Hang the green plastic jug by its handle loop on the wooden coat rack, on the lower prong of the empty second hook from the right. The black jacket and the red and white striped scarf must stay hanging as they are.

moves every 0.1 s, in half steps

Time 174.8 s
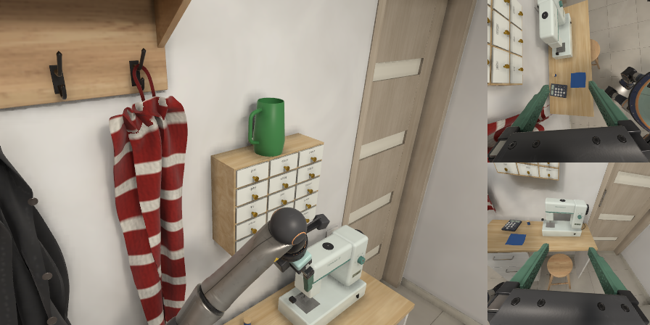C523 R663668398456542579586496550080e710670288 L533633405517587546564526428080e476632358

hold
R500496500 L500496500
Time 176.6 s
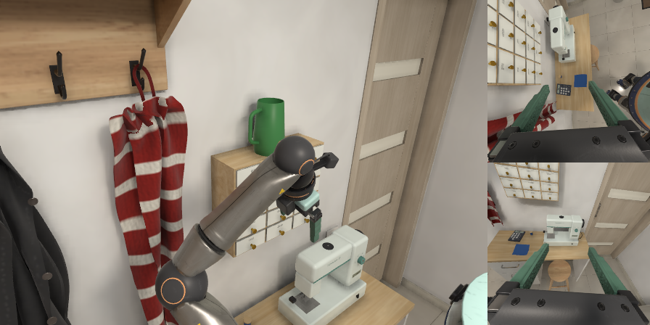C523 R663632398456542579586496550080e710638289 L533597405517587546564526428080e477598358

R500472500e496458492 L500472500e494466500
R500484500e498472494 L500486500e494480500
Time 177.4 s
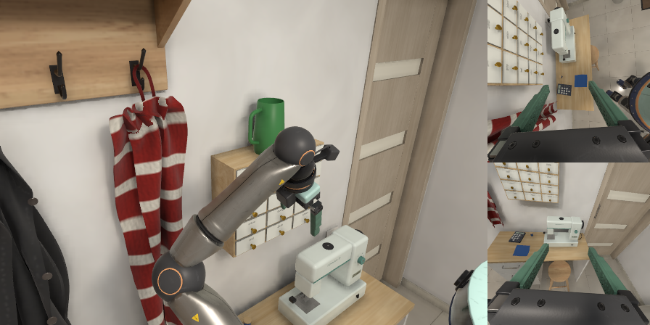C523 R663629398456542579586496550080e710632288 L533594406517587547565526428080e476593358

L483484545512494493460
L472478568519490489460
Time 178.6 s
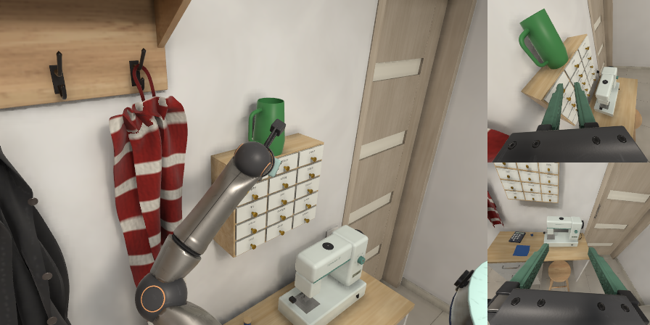C523 R663629398456542579586496550080e710632288 L517578447518538591591528470021e468605358

L484482535529486484500
L484484533527486484500
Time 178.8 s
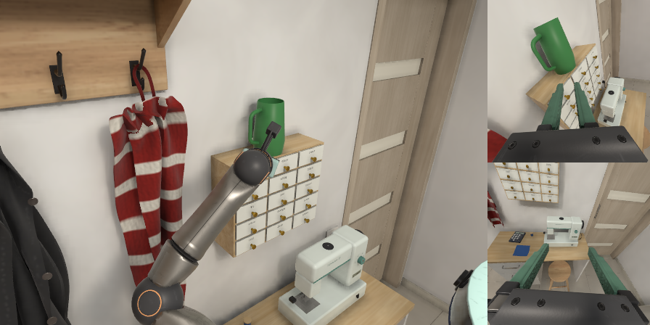C523 R663629398456542579586496550080e710632288 L515576451515527595594525478021e466608358

L484484533529484484500
L484482533529484484500
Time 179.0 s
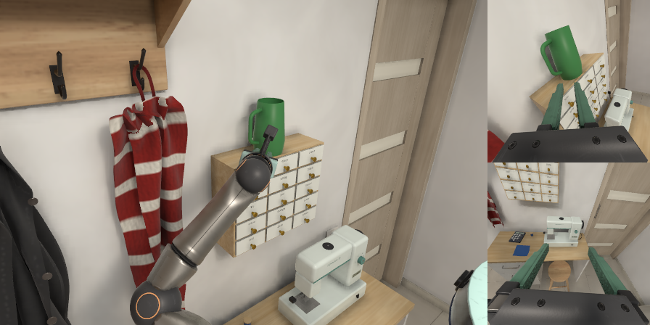C523 R663629398456542579586496550080e710632288 L513574454510515598597521486021e465610358

L482482533529486484500
L482484533529486484500
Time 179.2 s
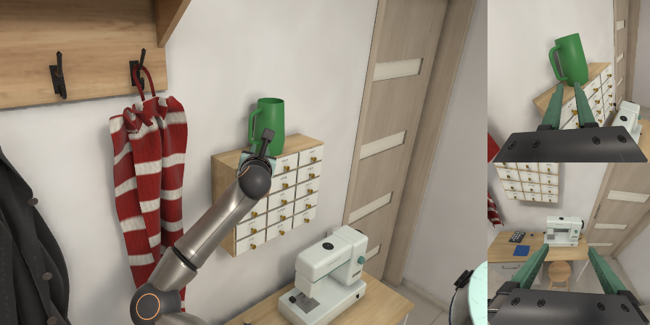C523 R663629398456542579586496550080e710632288 L511572458506504600599516494021e465612359

L482482531527486484500
L482482531527486484500
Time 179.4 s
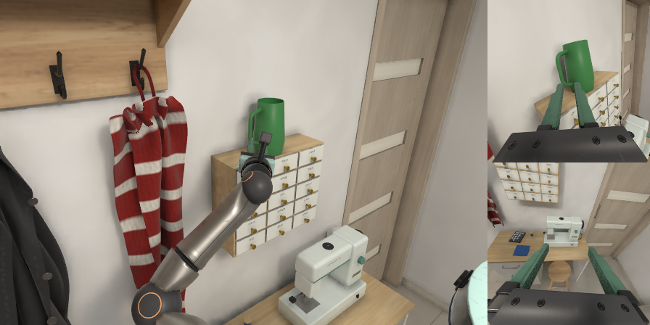C523 R663629398456542579586496550080e710632288 L509570461501494600600509500021e465614360

L482482529527486484500
L487486521521488487500
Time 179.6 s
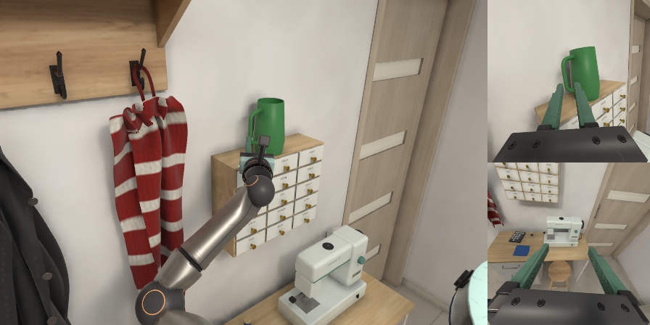C523 R663629398456542579586496550080e710632288 L508569465495484599600503506021e466615362

L491490514515492491500
L496496508508496496500e502498502
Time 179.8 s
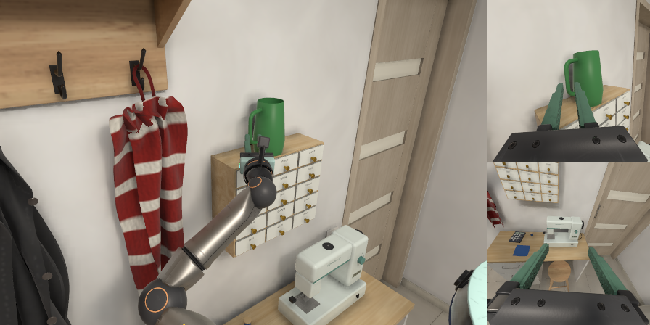C523 R663629398456542579586496550080e710632288 L507568466492480598600500508021e466615364

hold
hold
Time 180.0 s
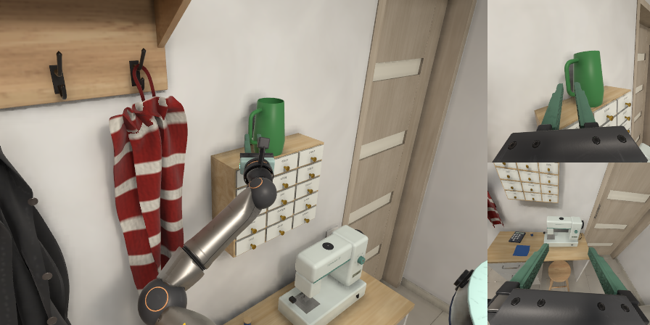C523 R663629398456542579586496550080e710632288 L507568466492479598600500508021e466615364

hold
L497502514500498500500
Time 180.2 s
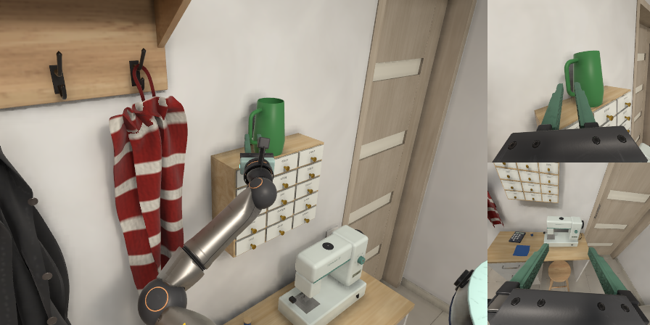C523 R663629398456542579586496550080e710632288 L507568466492479598600500508021e466615364

L494502530
L494504540500498500500
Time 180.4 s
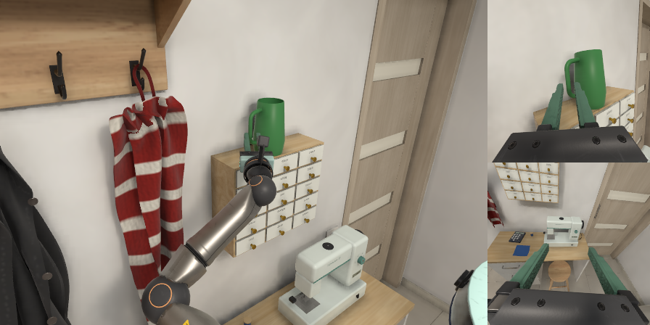C523 R663629398456542579586496550080e710632288 L506568470491479597600500509021e468615365

L492506540
L494504538502498498500
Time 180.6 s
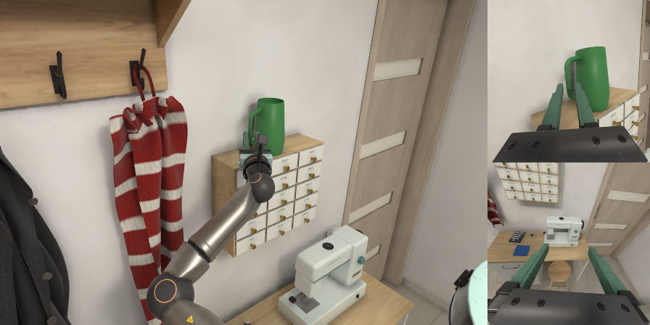C523 R663629398456542579586496550080e710632288 L505569475490479597599500510021e469615367

L494502536
L496500534
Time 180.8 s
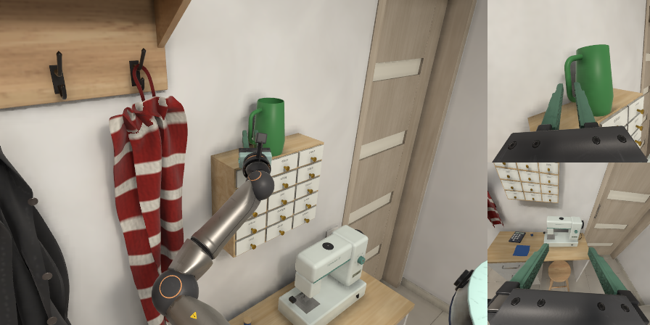C523 R663629398456542579586496550080e710632288 L505569479490479597599499511021e471615370

L494500532
L496500528
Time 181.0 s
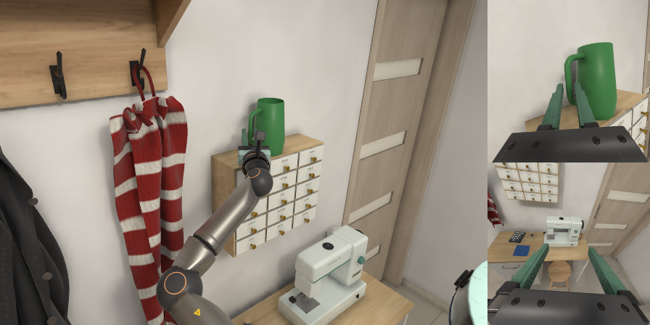C523 R663629398456542579586496550080e710632288 L504569482490479597599499511021e473614371

L497498520
L499498510
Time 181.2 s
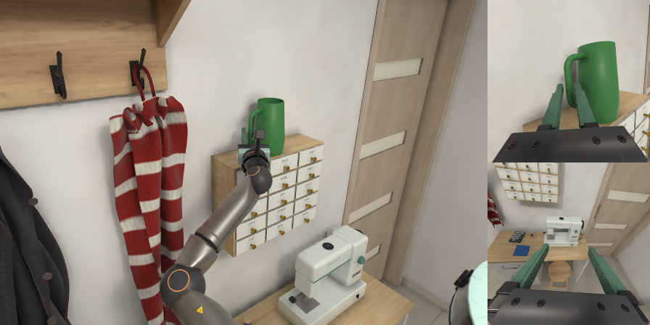C523 R663629398456542579586496550080e710632288 L504569484490479597599499511021e474614373

hold
L500500500
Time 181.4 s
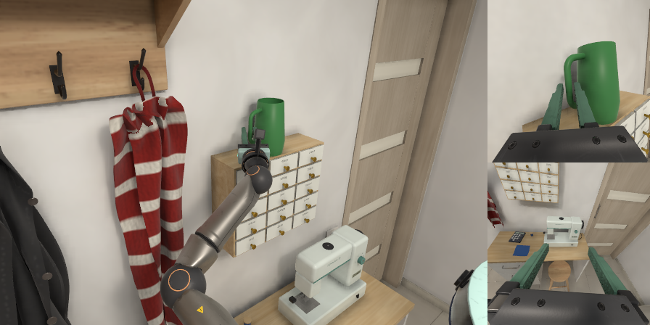C523 R663629398456542579586496550080e710632288 L504569484490479597599499510021e474614373

hold
L502502500
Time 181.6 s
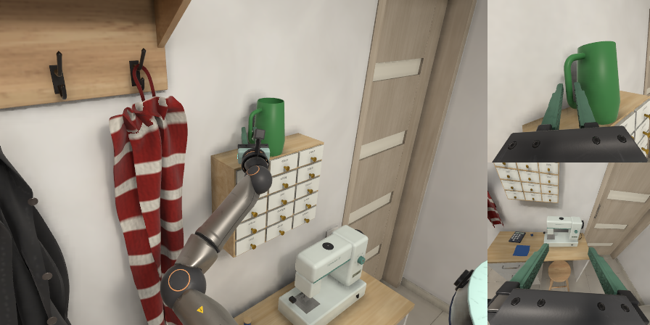C523 R663629398456542579586496550080e710632288 L504569484490479597599499510021e474614373

L514502499500494502500e510490505
L528502496500486502500e521484513
